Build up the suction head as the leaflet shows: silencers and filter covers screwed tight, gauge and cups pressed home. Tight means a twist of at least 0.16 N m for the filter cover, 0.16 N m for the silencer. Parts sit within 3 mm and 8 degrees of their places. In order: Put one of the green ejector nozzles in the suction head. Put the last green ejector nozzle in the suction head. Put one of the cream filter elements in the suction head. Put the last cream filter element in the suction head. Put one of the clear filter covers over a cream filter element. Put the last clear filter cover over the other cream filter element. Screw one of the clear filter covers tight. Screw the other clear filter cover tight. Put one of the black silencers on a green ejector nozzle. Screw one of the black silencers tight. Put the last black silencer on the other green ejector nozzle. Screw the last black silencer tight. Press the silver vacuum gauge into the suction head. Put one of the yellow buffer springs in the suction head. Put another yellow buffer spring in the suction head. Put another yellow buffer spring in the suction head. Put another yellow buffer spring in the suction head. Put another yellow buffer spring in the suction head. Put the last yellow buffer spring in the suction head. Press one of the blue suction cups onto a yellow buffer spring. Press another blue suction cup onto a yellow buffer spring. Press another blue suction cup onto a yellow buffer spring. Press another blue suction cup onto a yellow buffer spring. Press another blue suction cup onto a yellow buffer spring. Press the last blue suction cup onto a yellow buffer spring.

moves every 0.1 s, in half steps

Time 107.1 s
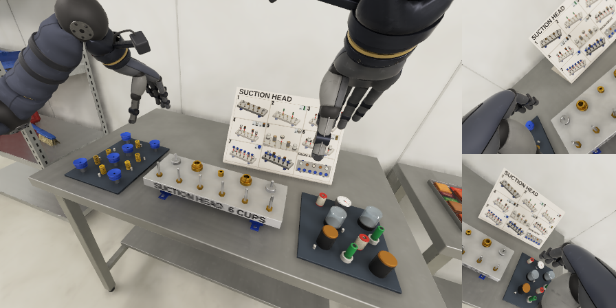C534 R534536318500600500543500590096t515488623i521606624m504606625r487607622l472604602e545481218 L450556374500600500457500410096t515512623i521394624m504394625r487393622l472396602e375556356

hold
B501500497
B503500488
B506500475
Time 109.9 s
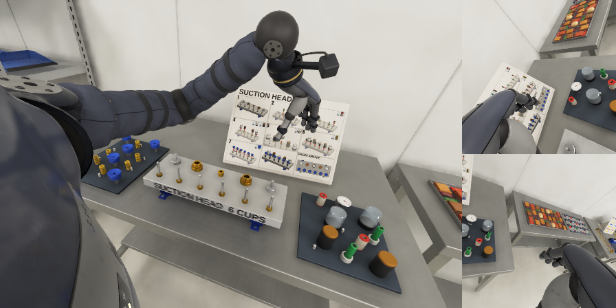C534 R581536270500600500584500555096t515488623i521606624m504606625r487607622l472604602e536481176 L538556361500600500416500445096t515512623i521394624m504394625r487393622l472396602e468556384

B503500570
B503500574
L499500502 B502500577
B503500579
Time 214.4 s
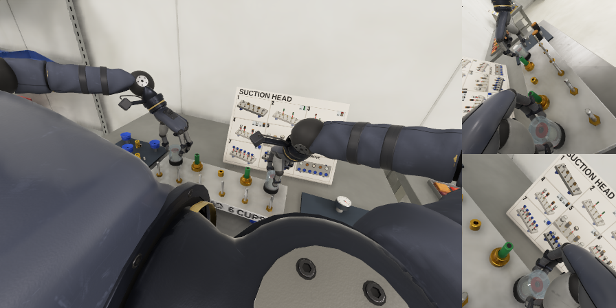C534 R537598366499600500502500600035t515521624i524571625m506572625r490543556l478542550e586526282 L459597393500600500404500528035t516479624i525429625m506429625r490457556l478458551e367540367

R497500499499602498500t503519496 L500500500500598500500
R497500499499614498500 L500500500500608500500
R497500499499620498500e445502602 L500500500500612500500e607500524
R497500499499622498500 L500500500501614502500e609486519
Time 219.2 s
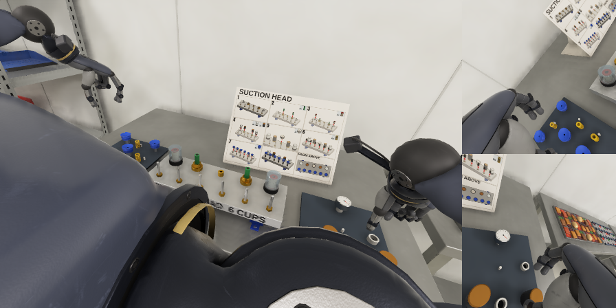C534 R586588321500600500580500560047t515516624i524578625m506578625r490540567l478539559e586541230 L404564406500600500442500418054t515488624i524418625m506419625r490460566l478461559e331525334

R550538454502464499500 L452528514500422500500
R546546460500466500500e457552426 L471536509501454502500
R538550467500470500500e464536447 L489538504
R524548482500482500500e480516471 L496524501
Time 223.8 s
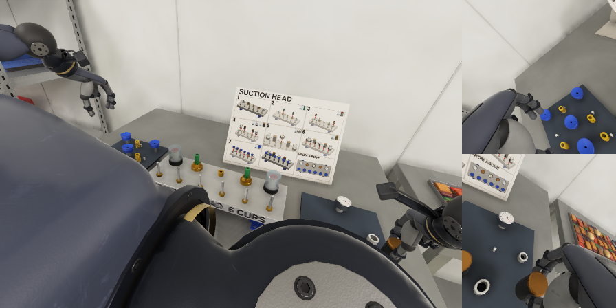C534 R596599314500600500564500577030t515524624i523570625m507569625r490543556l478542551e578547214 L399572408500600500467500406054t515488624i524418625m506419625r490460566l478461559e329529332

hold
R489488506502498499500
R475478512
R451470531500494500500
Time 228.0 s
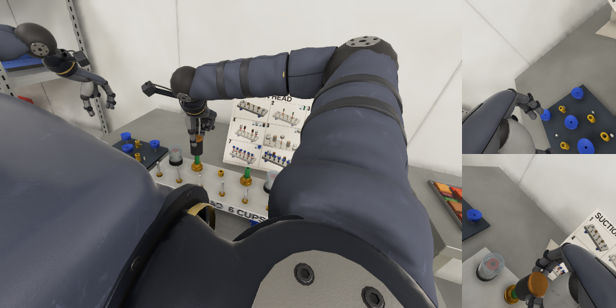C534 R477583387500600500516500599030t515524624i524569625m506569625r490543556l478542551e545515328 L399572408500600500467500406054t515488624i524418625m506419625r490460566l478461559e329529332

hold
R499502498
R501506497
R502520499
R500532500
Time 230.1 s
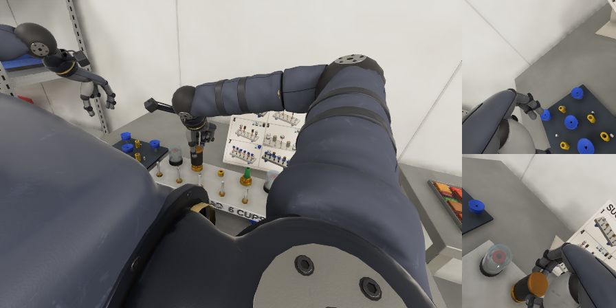C534 R477593387500600500516500599030t515524624i524569625m506569625r490543556l478542551e544521330 L399572408500600500467500406054t515488624i524418625m506419625r490460566l478461559e329529332

R499508498e502500499
R499506498
R498502501501500502500
hold
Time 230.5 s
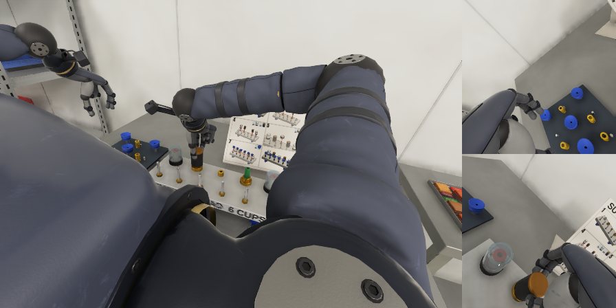C534 R478594387500600500516500599030t515523624i524569625m506568625r490543556l478542551e544521330 L399572408500600500467500406054t515488624i524418625m506419625r490460566l478461559e329529332

hold
R498502501498534501500 L498500501
R498500501498570501500e441502525
R498502501500586500500
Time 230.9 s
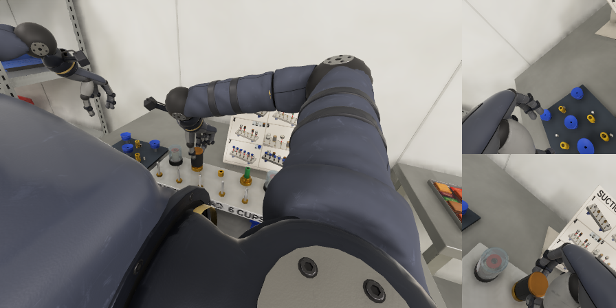C534 R478594387499600500540501592030t514523624i524569625m506569625r490543556l478542551e539522332 L399572407500600500467500406054t515488624i524418625m506419625r490460566l478461559e329529332

R498502501499586498500
R500500500499586498500 L502500499
R500500500500580500500t502514497i499494499m500494498e447550519
R500502500500552500500t501505499i500498499m500498499e470554512 Le500492500
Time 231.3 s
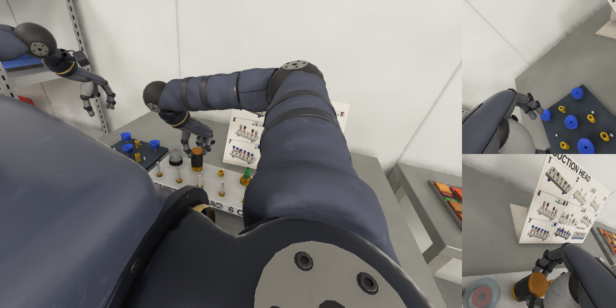C534 R478594387500600500586500551030t514523624i524569625m506569625r490543556l478542551e526528337 L399572408500600500467500406054t515488624i524418625m506419625r490460566l478461559e329529332

Rt500499500i500501500m500501500e489536506
Rt500498500i500502500m500502500
Rt501497500i500503500m500503500
R500500500t501496500i500504500m500504500
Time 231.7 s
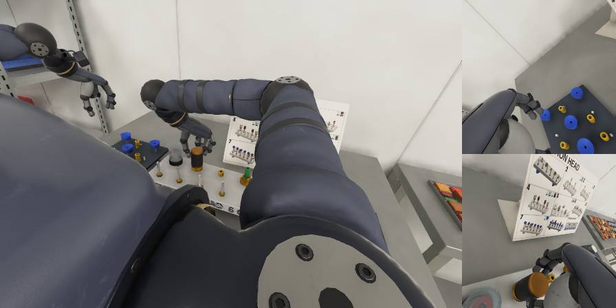C534 R478594387500600500590500544035t513521624i524571625m506571625r490543556l478542551e525533338 L399572407500600500467500406054t515488624i524418625m506419625r490460566l478461559e329528332

Rt501494500i500506500m500506500r500498504l500498504
Rr500499504l500499503
Rt501498501m501504501r500498507l501498505
Ri500502501l500500503
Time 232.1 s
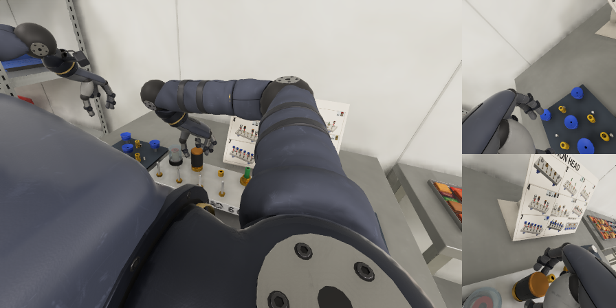C534 R478594387500600500590500544047t514515624i524577625m506577625r490541561l478540555e525533338 L399572408500600500467500406054t515488624i524418625m506419625r490460566l478461559e329528332

Rr500500503l500500503
R500498500r500500502l500500502
R502496499r500500502e504510499
R501482497l500500501e504504499 Le500498500
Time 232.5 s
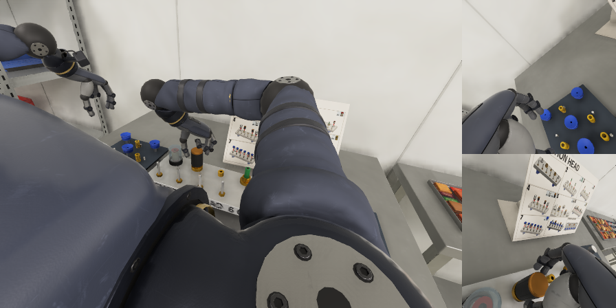C534 R478594387500600500590500544048t515516625i524578626m507578626r490541565l478540558e525533338 L399572407500600500467500406054t515488624i524418625m506419625r490460566l478461559e329529332

R503462497r500500501l500500501
R512436492e513448494
R525422481500498500500e526416483
R543428471500486500500l501499501e551412471
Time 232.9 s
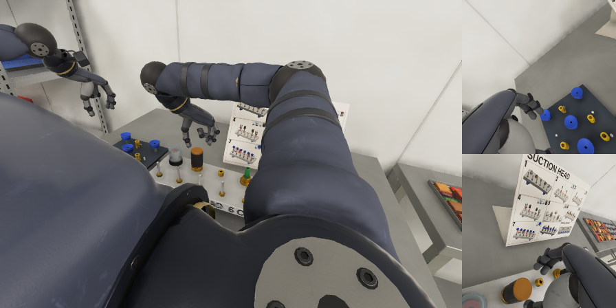C534 R480581385500600500590500544048t515516625i524578626m507578626r490541566l478540559e528523336 L399572408500600500467500406054t515488624i524418625m506419625r490460566l478461559e329528332

R559450462500472500500e580442461
R568472457498464501500e597470454
R572486456498464501500e599486449
R574494455500464500500e599492441
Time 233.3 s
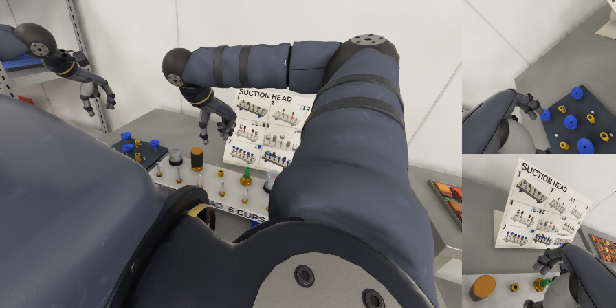C534 R494574376499600500577500564048t515516625i524578626m507578626r490541566l479539560e547515326 L399572407500600500467500406054t515488624i524418625m506419625r490460566l478461559e329528332

R574498455500462500500
R573502453499464498500
R571506454499464498500 L502498499t500497500i500504500m501503500
R569510454500464500500 L514488498500496500500t500494500i500503500
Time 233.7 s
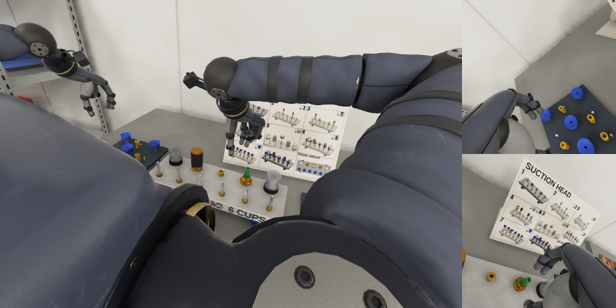C534 R508574367500600500559500581048t515516625i524578626m507578626r490541566l479539560e568516310 L399572408500600500467500406054t515488624i524418625m506419625r490460566l478461559e330528332

R569514459498464501500e579520401 L530480495500490500500t500497500
R568516457498464501500e570522393 L560480485500470500500t500494500i500503500m500503500r500500499
R567518455500464500500e565532384 L586486479500450500500t500501500i500501500m500501500r499500500
R570520456500462500500e553536380 L601494476501440502500
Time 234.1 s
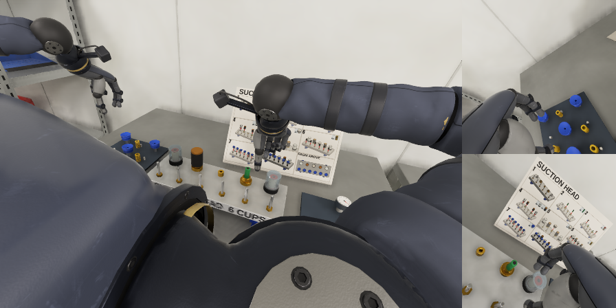C534 R522577358500600500534500594048t515516625i524578626m507578626r490541566l479539560e584522287 L408568405500600499483500401044t515482624i524422626m507423625r490460566l478461559e337519341

R571524458500462500500e543536374 L605500474501436502500i500499500m500499500r500500501
R569526461500464500500 L605504474500434500500
R567526461500464500500 L602508471499434498500
R569526461500462500500 L600510472500436500500e653460564
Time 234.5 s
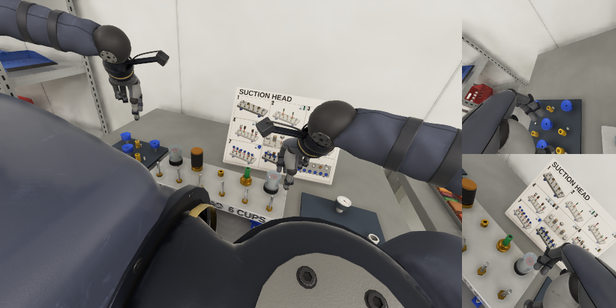C534 R539583348500600500504500600048t515516625i524578626m507578626r490541566l479539560e591530261 L433569399500600500536500407048t515485624i524422625m507422625r490460566l478461560e364505359

R569530459500462500500 L603514473500436500500e660474551
R571532458500464500500 L605518474500436500500e658492539
R571532458500464500500 L603522475500436500500e653506526
R567534459500462500500 L601526476500436500500e653502505
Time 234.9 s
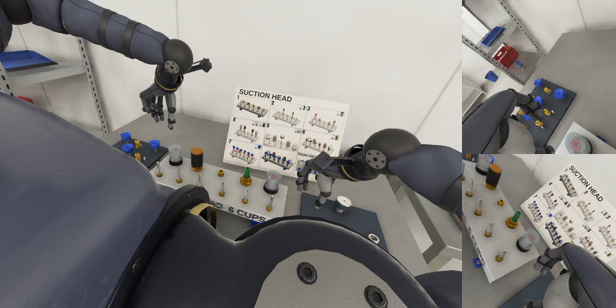C534 R554590339500600500476500597048t515516625i524578626m507578626r490541566l479539560e589536241 L455573393499600500575500434048t515485624i524422625m507422625r490460566l478461560e398502367

R564536463500462500500 L598530472502438499500e646512495
R560538466500464500500 L592534472502440499500e626534493
R553542470499468498500 L581538476499446498500e603546492
R532540481499480498500 L549538488499468498500
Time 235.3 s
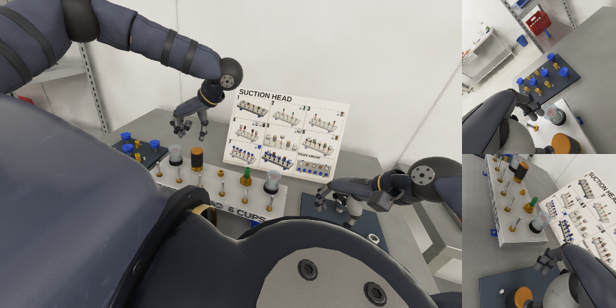C534 R568598331499600500452500588048t515516625i524578626m507578626r490541566l479539560e587538233 L475580387499600500596501474048t515485624i524422625m507422625r490460566l478461560e426508366

R512532492 L518534498
R499518498 L501520502
hold
hold
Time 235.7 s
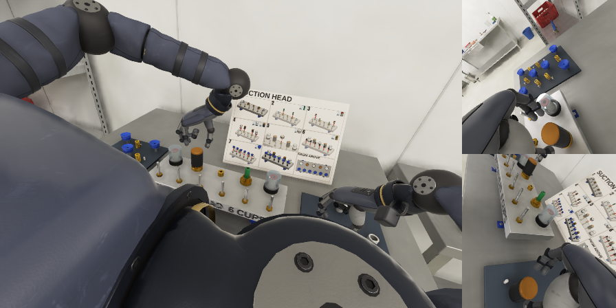C534 R569603330500600500449500586048t515516625i524578626m507578626r490541566l479539560e587539233 L478585387500600500598500478048t515485624i524422625m507422625r490460566l478461560e430512366

L500498500500500500500
hold
hold
hold
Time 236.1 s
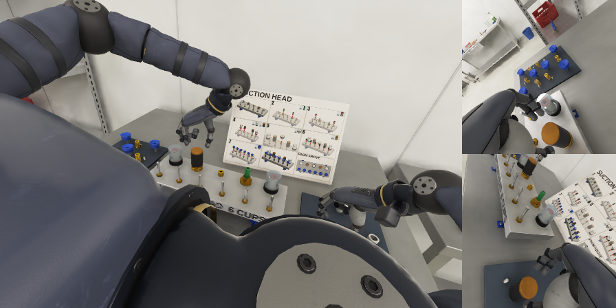C534 R569603330500600500449500586048t515516625i524578626m507578626r490541566l479539560e587539233 L478585387500600500598500478048t515485624i524422625m507422625r490460566l478461560e430512366

R499498503
L498500501
hold
hold
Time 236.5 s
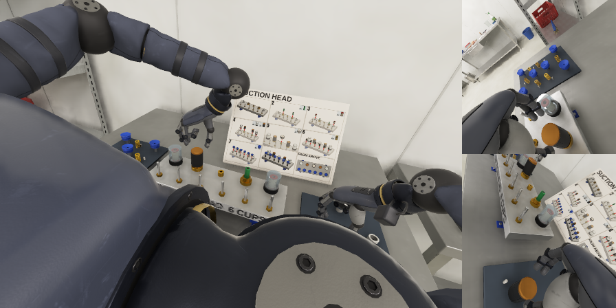C534 R569603330500600500449500586048t515516625i524578626m507578626r490541566l479539560e587538234 L478585387500600500598500478048t515485624i524422625m507422625r490460566l478461560e429512366

hold
L500516500
L500534500
L500544500
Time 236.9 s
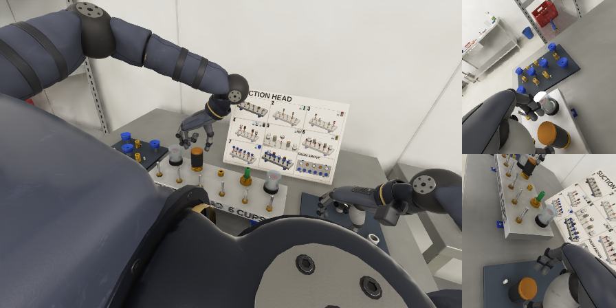C534 R569603330500600500449500586048t515516625i524578626m507578626r490541566l479539560e587538234 L478589387500600500598500478048t515485624i524422625m507422625r490460566l478461560e430514366

R500500500 L502540499
L502524499
hold
hold
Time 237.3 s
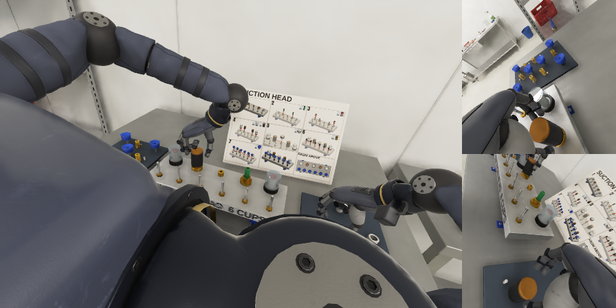C534 R569603330500600500449500586048t515516625i524578626m507578626r490541566l479539560e587538234 L478594387500600500598500478048t515485624i524422625m507422625r490460566l478461560e431517367

Lt500496500i500504500m500504500
Lt500495500i500505500m500505500
Lt500495500i500505500m500505500
Lt500496500i500505500m500505500
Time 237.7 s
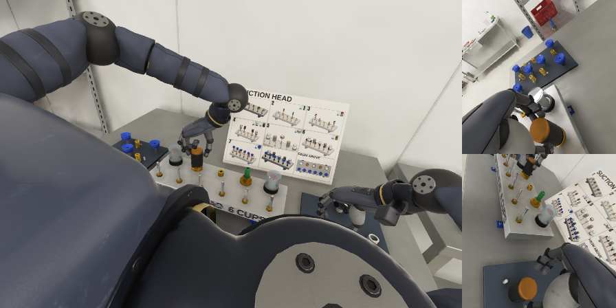C534 R569603330500600500449500586048t515516625i524578626m507578626r490541566l479539560e587538234 L478594387500600500598500478038t515480624i524427626m507427625r490460566l478461560e431517367

Lt500496500i500505500m500505500
Lt500496500i500506500m500505500
Lt500496500i500501500m499500500
Lt500496499i499503499m500502499r500500499
Lt501488497i499506498m500506498r500500497l501500498
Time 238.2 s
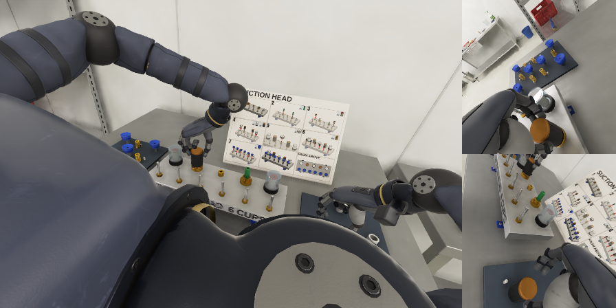C534 R569603330500600500449500586048t515516625i524578626m507578626r490541566l479539560e587538234 L478594387500600500598500478033t515477624i524429626m506429625r490460566l478461559e431517367

Lt501481495i499511497m500510496
L500500500500508500500m499510496r500500497l501500497
L500500500500546500500t502481495i499512497m499511496r500500497
L498500501500588500500m500510497r500500497l501500498e465462501
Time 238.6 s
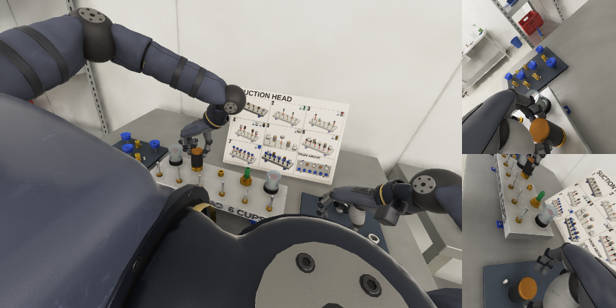C534 R569603330500600500449500586048t515516625i524578626m507578626r490541566l479539560e587538234 L478594387500600500590500456030t515476624i524431625m506431625r490460562l479461556e429516367

L498500501500608500500r500500497l500500498e444466508
L498500501500612500500i498510498r500500497l500500498e424492518
L498500501500610500500e407512524
L499500503500610500500r500499497l500499498
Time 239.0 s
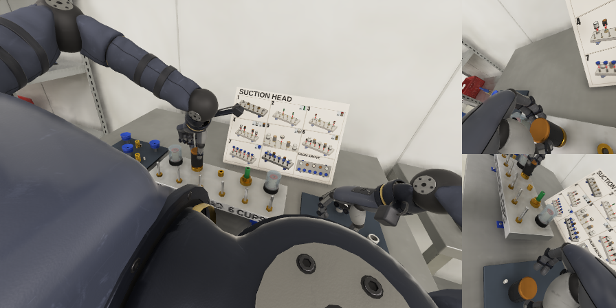C534 R569603330500600500449500586048t515516625i524578626m507578626r490541566l479539560e587538234 L478594387500600500527500404030t516476624i524431625m506431625r490460559l479461554e414513370

R498500501500498500500 L499500503499610498500
R500500500 L498500501499610498500e399498499
L496502501500612500500t500480495r499499499l500499498
L498502501500608500500e415500490
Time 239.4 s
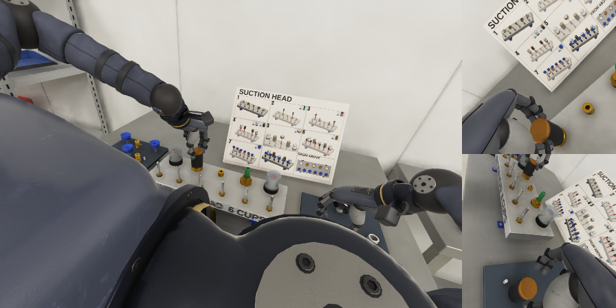C534 R569603330500600500449500586048t515516625i524578626m507578626r490541566l479539560e588538234 L478594387499600500447499415030t517476624i524431625m506432625r490459557l478459552e392513371

L498502501499590498500
L496502501499572498500t499481495r500498499
L496502501498562501500e480488492
L497502503498558501500
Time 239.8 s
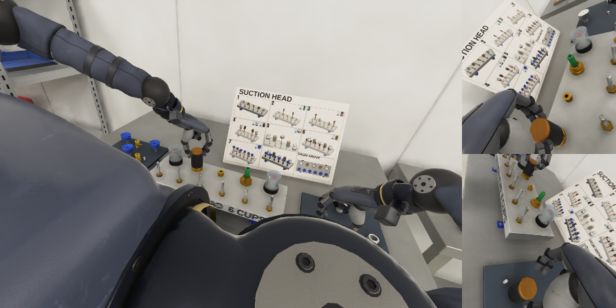C534 R569603330500600500449500586048t515516625i524578626m507578626r490541566l479539560e588538234 L478594387499600500410499456030t516476624i524431626m506431625r490457556l478459551e383512369

L497502503500556500500
L497502503499554498500
L497502503497552499500
L497502503498556501500
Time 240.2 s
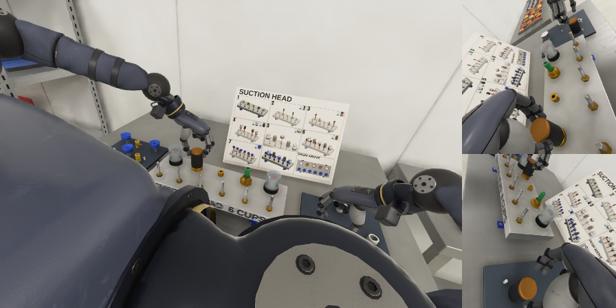C534 R569603330500600500449500586048t515516625i524578626m507578626r490541566l479539560e588538234 L477594387500600501400500490030t516476624i524431626m506431625r490457556l478459551e380519370

L499502503499568503500
L499502503496576501500
L499502503496586501500e547556516
L499502503498600501500
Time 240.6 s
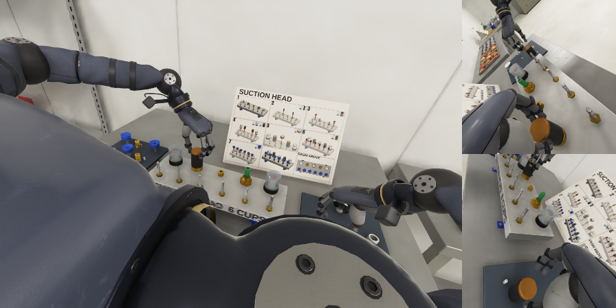C534 R569603330500600500449500586048t515516625i524578626m507578626r490541566l479539560e588538234 L477594387500600501415499553030t516475624i524430626m506431625r490457556l478459551e385532373

L498502501498608501500e593530514
L498502501496612501500
L498502501499612503500e616508502
L500502500499612503500
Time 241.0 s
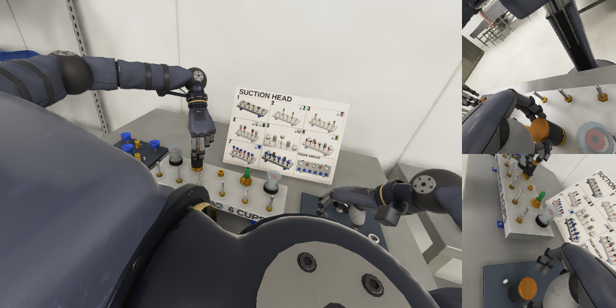C534 R569603330500600500449500586048t515516625i524578626m507578626r490541566l479539560e588538234 L477594387501600501483499598030t515475624i524431626m506430625r490457556l478459551e406537375

L500502500499612503500e611496485
L500502500499612503500
L499502498501588504500t500491498i499506499m500505499
L499502498501542504500t500499500i500499500m500500501
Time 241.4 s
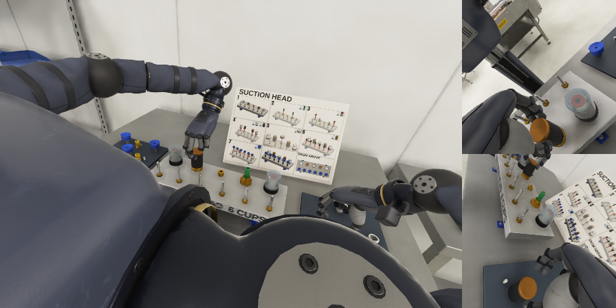C534 R569603330500600500449500586048t515516625i524578626m507578626r490541566l479539560e588538234 L478594387500600500550499586031t515476624i524431626m506431625r490457556l478459551e425536372

Lt500501500i500498500m500498500
Lt500502500i500497500m500497500
Lt500503500i500496500m500496500
Lt500505500i500494500m500494500r500501502l500501501
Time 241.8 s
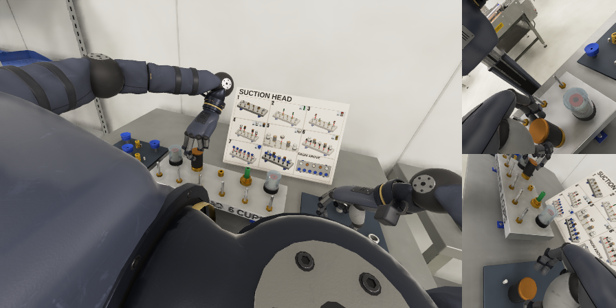C534 R569603330500600500449500586048t515516625i524578626m507578626r490541566l479539560e588538234 L477594387500600500551500586036t515479624i524428626m506427625r490457556l478459551e426536371

Lm500496500r500503503l501502505
Lr500502506l500501504
Lr500501504l500501503
Ll500500502
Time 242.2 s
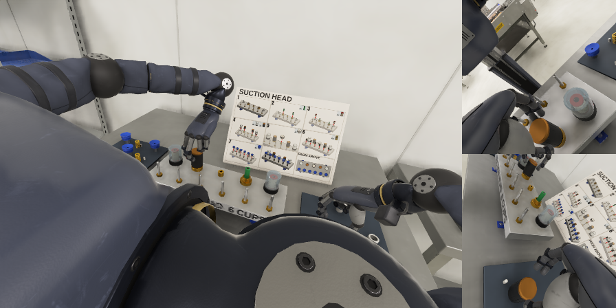C534 R569603330500600500449500586048t515516625i524578626m507578626r490541566l479539560e588538234 L477594387500600500551500586045t515483624i524423626m506423625r490460562l478461556e426536371

Lr500500502
Lr500500502l501500502
Lr500500502
Lr500500502l500500502
Lr500500502l500500502
Re499500498 L500500500499474498500r500500502e487498504
L498500501499428498500
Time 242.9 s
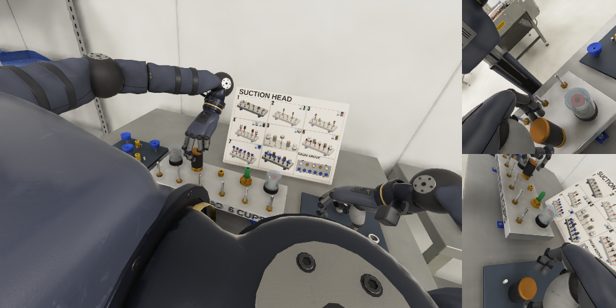C534 R569603330500600500449500586048t515516625i524578626m507578626r490541566l479539560e588538234 L478594387500600500545500590045t515483624i524423626m506423625r490460565l478461559e425536372

L496500501500396500500e418504520
L496500501500386500500
L496498501499384498500e384500512
L500498500499384498500
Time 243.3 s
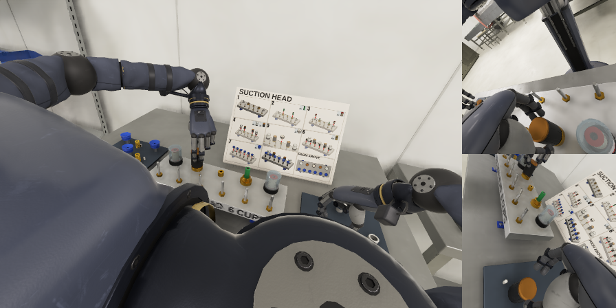C534 R569603330500600500449500586048t515516625i524578626m507578626r490541566l479539560e588538234 L477595387499600501466499594045t515483624i524423626m506423625r490460566l478461559e405537375

Re501500502 L499498498499382498500e384484493
L499498498499382498500
L499498498499394498500e419460484
L499498498501412496500
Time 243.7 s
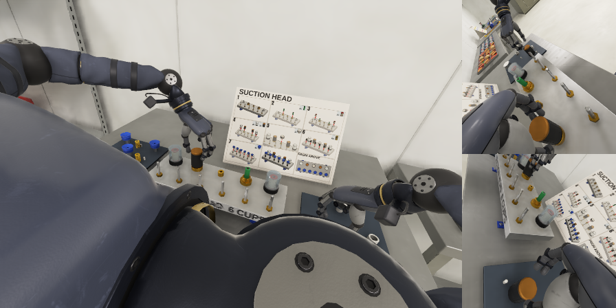C534 R569603330500600500449500586048t515516625i524578626m507578626r490541566l479539560e588538234 L477594387498600500411499545045t515483624i524423626m506423625r490460566l478461559e384531373

L502498499501422497500e470436485
L500500500499430498500e491418484
L499498498499440498500
L499498498500446500500e513444489
